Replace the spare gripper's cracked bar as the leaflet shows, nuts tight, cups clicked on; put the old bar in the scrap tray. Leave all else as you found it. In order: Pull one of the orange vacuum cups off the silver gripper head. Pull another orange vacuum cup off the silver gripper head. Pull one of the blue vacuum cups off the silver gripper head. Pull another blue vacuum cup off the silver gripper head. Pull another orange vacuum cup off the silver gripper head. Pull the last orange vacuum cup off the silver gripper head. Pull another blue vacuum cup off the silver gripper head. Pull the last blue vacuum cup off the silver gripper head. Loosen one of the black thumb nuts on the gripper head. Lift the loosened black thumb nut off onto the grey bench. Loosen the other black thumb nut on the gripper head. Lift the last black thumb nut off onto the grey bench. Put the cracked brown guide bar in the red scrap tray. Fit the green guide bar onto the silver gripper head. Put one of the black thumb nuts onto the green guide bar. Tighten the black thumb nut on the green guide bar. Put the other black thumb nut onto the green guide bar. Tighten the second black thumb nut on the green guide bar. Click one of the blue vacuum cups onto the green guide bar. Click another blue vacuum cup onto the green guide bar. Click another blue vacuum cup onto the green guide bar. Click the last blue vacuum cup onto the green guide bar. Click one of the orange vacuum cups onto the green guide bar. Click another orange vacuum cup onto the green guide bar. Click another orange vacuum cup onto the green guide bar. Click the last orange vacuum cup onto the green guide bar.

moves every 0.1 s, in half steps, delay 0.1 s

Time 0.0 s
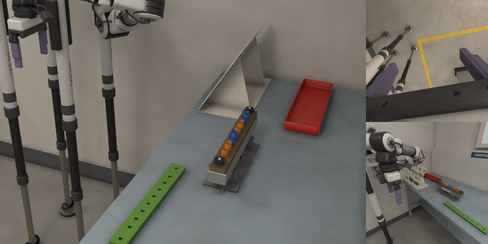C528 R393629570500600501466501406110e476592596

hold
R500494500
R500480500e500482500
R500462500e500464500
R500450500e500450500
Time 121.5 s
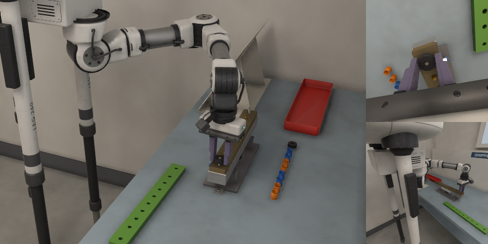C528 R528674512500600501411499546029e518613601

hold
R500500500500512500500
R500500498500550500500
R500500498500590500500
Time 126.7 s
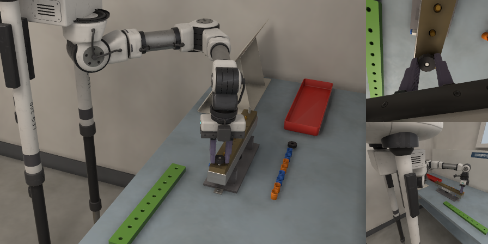C528 R528674512499600501599501514027e519616601

R500498498499384496500
R500498498499382496500
R502498500499382496500
R502498500500382498500e500498500
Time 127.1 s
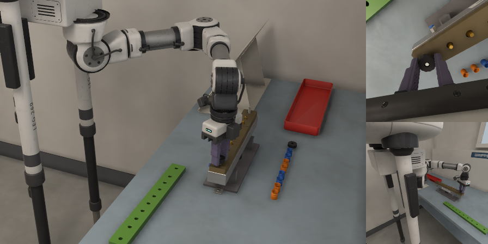C528 R528674512499600500558500581027e519615601

R502496500500384498500
R502496500500384498500
R500496500500382498500
R500496500500382498500
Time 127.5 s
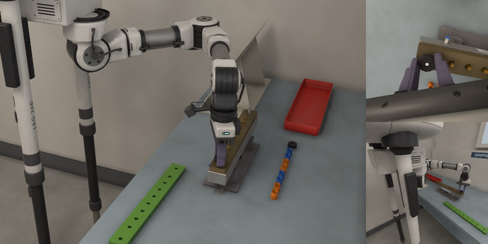C528 R528674512499600500482500598027e518614602

R500500500500382498500
R502500500500384500500
R500498500500412500500
R500492500500454500500
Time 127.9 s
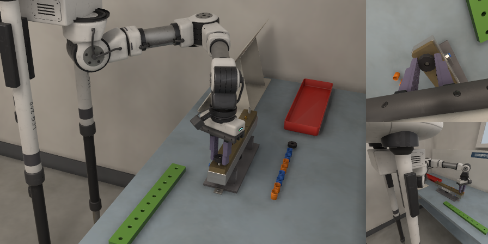C528 R528674512500600500417500556027e518611601

hold
R500496500
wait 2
R505480497
R515462493
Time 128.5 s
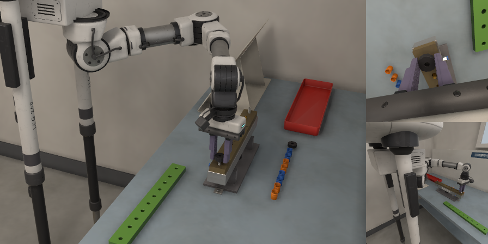C528 R528673512500600500411500546027e518610601

R545462481500498500500
R573480469500496500500
R592496461500494500500
R596504458500492498500
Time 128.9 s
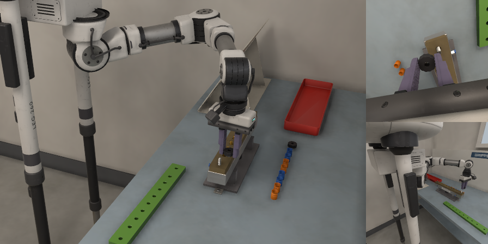C528 R535667508499600500411499545027e520608597

R594520461500490498500
R591540463500490498500
R575566469500490498500
R556584476500490498500
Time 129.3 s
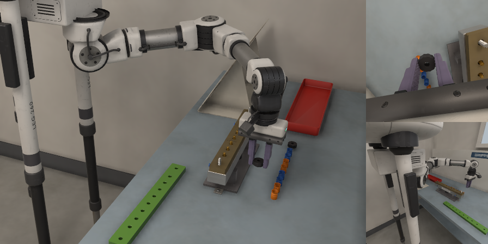C528 R554671500499600500408499540027e523610585

R532596487
R517594494
R505586497
R502574500
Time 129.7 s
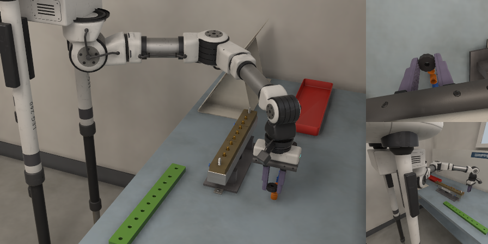C528 R562688497500600500407499536027e524619578

R500556500
R500540500
R500522500
hold
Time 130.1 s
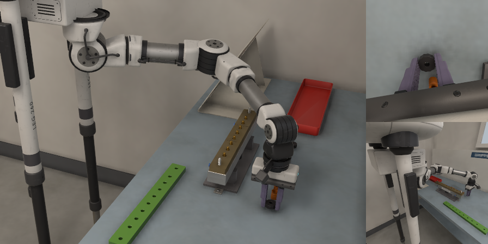C528 R562700497500600500407500535027e524625577

hold
R500502500500500500535
hold
hold
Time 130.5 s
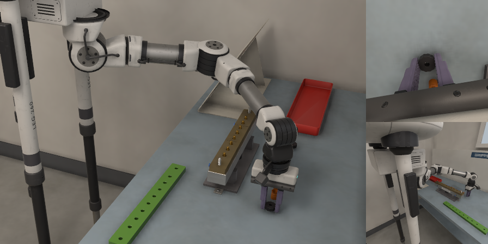C528 R562701497500600500407500535028e524626577

hold
hold
hold
R500496500
R500474500
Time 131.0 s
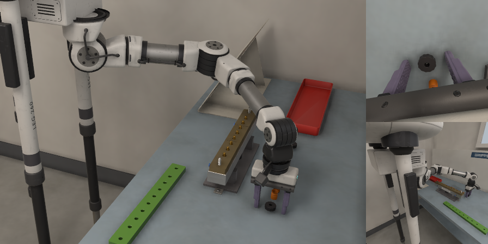C528 R562701497500600500407500535062e524626577

R500448500
R500420502
R497406505
R495396515
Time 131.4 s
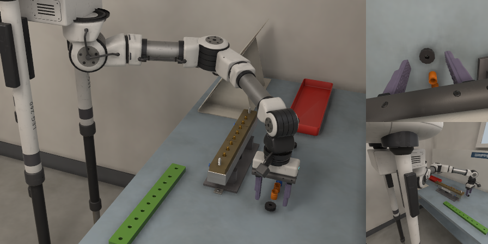C528 R562692497500600500407500536062e524621578

R488398531
R480412553
R472430573
R467456588
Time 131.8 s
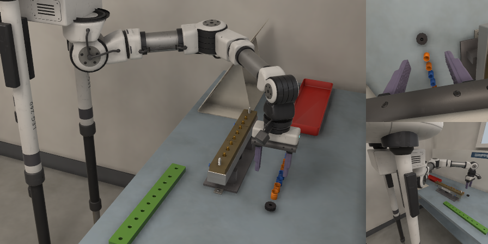C528 R560673502500600500407500536062e523610585

R463476599
R460492604
R460498606e455502601
R460502606
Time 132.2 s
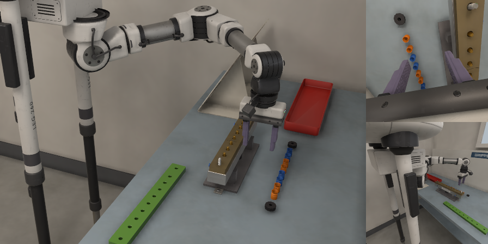C528 R553666521501600500407501536062e517606604

R460504604
R461510600
R465520589
R478540562
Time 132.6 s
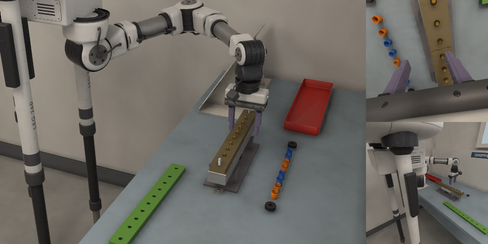C528 R545667542501600500407501536062e506606623

R488556531
R496558509
R498546502
R500524502
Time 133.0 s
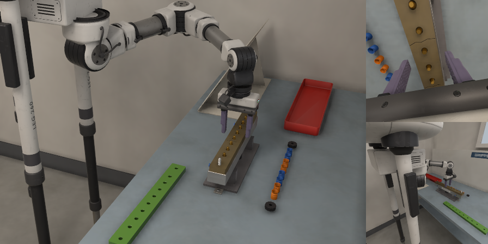C528 R542676550500600500407500536062e501611630

R500510500
hold
hold
hold
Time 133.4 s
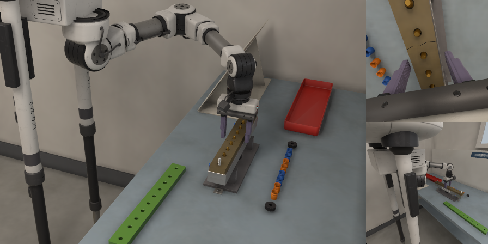C528 R542679550500600500407500536062e501612630

R500498500500500500460
R500498500500500500460
R500500500500500500460
hold
hold
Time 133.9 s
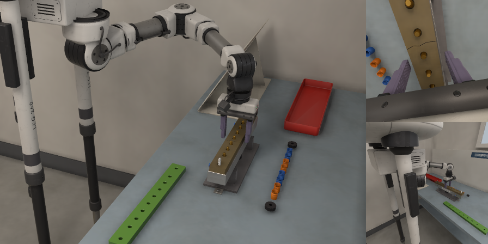C528 R542679550500600500407500536055e501612630

R500500500500500500460
R500500500500500500490
R500500500500500500490
R500486500500500500490
R500464500
R506438511
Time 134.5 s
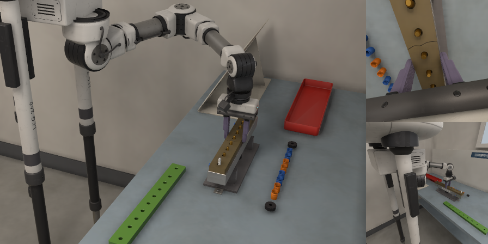C528 R542679550500600500407500536045e501612630

R514424530
R529430562e472478524
R547454601e464486532
R564482634511500496500
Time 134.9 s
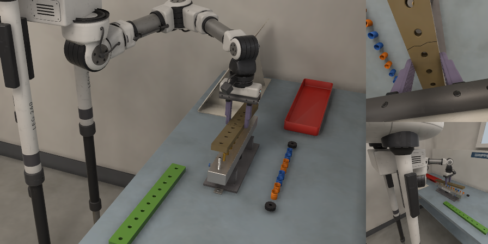C528 R543666551498600496407500536044e498608632

R501502506500502500500 B500500500
hold
hold
R504502507502500500500
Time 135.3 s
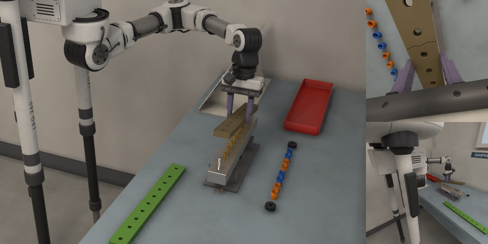C528 R543663552496599491407500537045e497609633

hold
hold
R503502505
R501500504
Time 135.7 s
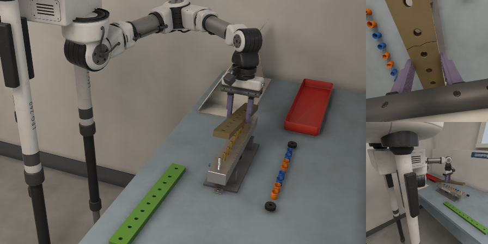C528 R543663552496599491407499537045e497609633

R500500500
R500500500
R500504500504500499500
R500508498505500497500
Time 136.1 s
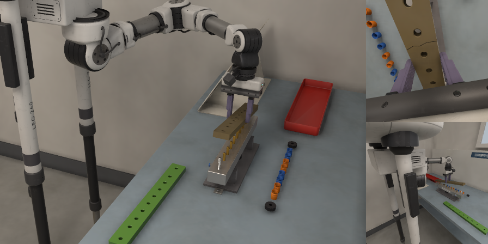C528 R543664552496600491407499536045e497609633

R500510498507500496500
R500510498507500496500
R500508498508500498500
R499510496507500496500
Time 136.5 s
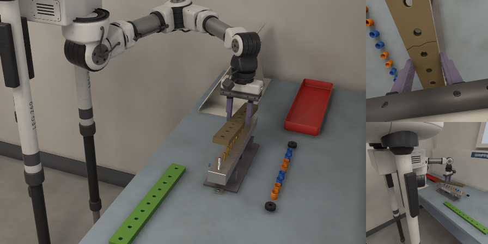C528 R543666551498600496407499536045e499608631

R499510496507500496500
R498510498507502496500
R498508498508502498500
R500504498507502496500
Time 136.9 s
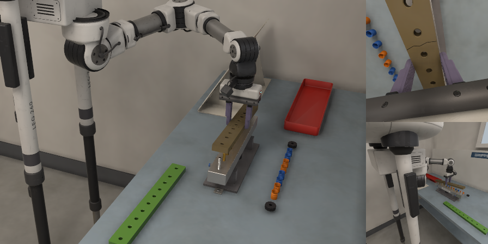C528 R543668551500600502407499536045e500607629

R500500498505500497500
R500494500505500497500
R500490500506502499500
R500488498506500499500
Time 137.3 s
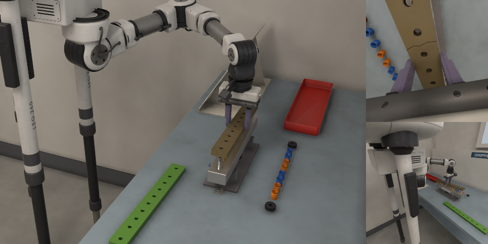C528 R543669551502600506407499536045e501605628

R500486498504500499500
R500486500504500497500
R500484500504500497500
R500486500
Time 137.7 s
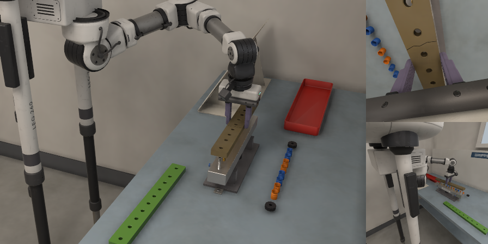C528 R543667550503600510407499537045e502603626

R500484498504500499500
R500488500
hold
hold
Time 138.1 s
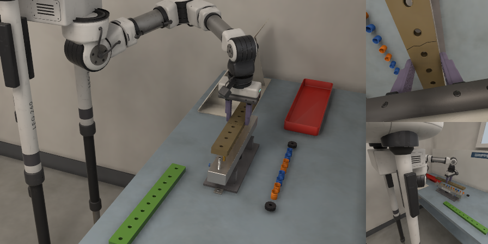C528 R543664550504599512407499537045e503601625

R509496523e491494514
R522496549e481492524
R536494576e469498537
R541496592e461504541
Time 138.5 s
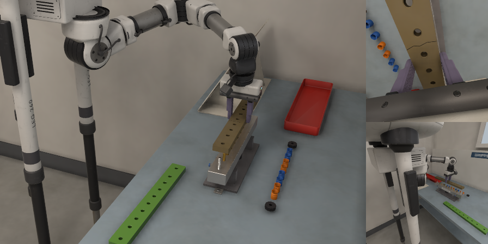C528 R545664554504599512407499537045e501600627

R548492604
R551492610
R551492610
R551494610
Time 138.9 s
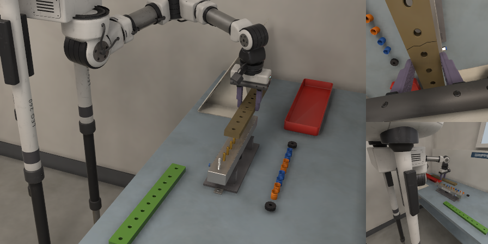C528 R554663574504599511407499537045e493600635

R553494610
R553494610502500498500
R551494610
R549492608
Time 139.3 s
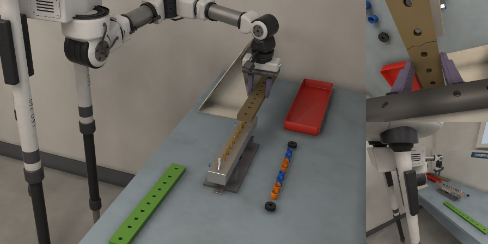C528 R565662596504599511407500537045e488601640

R548492604
R546492597
R539494582
R531494563
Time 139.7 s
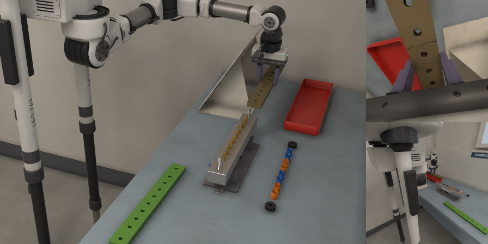C528 R575662616504599511407500537045e488603641

R518496537
hold
hold
hold
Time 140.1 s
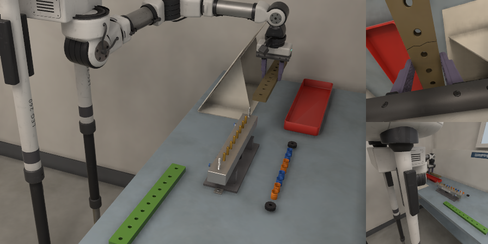C528 R580661625505599512407500537045e489603640

hold
hold
B503504500
B509511500
B517520500
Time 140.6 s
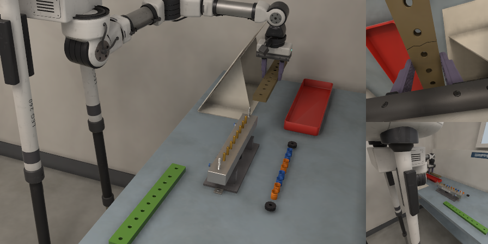C528 R580661626505599512407500537045e489603640

B524528500
B530534500
B533538499
B535541499
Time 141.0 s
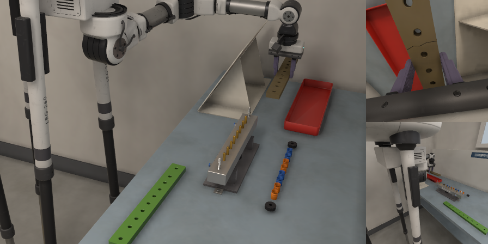C528 R593661633505599512407500537045e500603646

B536542499
B536541500
B533538500
B529533500
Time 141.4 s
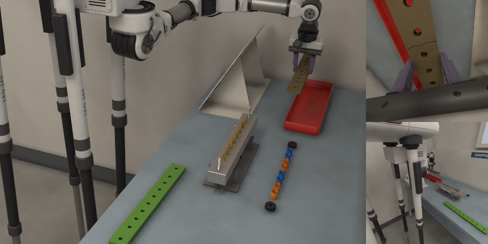C528 R613662643505599512407500537045e520603657

R498496498500502500500 B524527500
B518520500
R500496498 B510512500
hold
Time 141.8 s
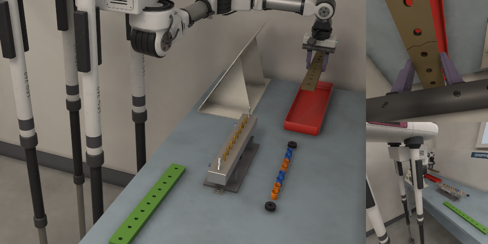C528 R625662650505599511407500538045e533603664

hold
hold
hold
hold
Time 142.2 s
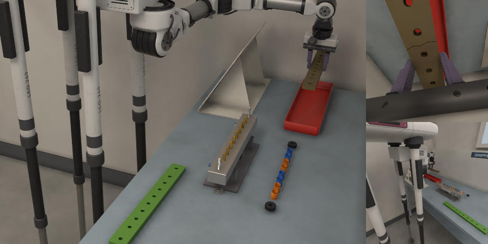C528 R625661650505599512407500538045e534603665

hold
hold
hold
hold
R500532500
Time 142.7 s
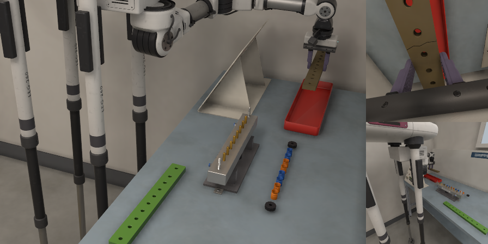C528 R625661650505599512407500538045e534603665

R500566502
R498586502
R500572502
R498542500
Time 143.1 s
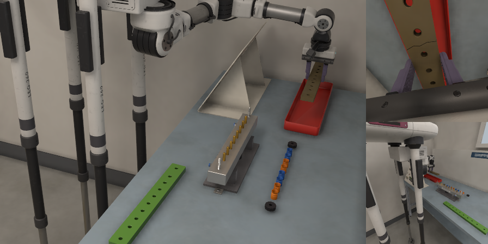C528 R625674651505599512407500538045e535608665

hold
hold
R500496500
hold
Re504486497
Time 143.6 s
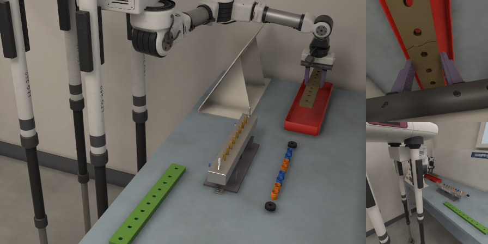C528 R625678651505599512407500538045e535611666

Re506454491
Re509430484
R500496500e511420475
Re514420469
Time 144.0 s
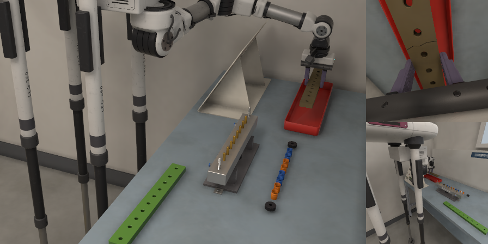C528 R625678651505599511407500538045e536604664

Re515426464
Re514430460
Re516438458
R500496498500500500500e517442454
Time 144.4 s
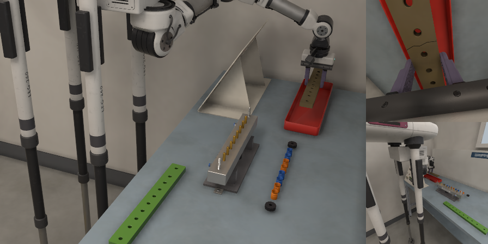C528 R625678650505599511407500538045e538589657

Re518448451
Re520452449
Re517462454
R500494502
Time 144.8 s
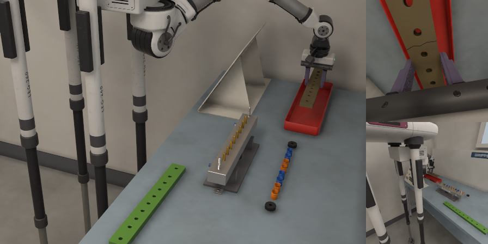C528 R625678650505599511407500537045e541579648

hold
hold
hold
hold
R500520498e506510511
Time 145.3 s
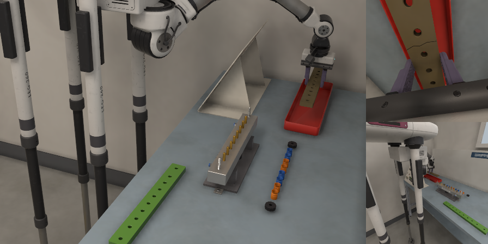C528 R625678651505599511407500537045e543576645

R498544498e509530523
R498564500e510552531
R498570500e505564532
R500564500e506562527
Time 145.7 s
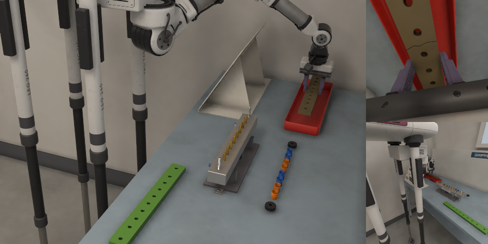C528 R625687651504599512407500537045e544582648

R500556500e503556524
R500542500e502544518
R500532498e502534512
R500516498
